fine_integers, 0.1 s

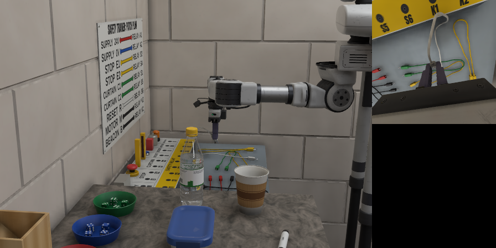R 690 -235 103, 0 0 -100, 5 -100 0, 12. Base. Camera 363 1634 641, 23 -94 -25, -97 -24 0
69025,-23541,10344,31390,846,62,1192,0,0,0

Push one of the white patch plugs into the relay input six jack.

74059,-21586,11563,31177,1155,4737,0,-1,8,0
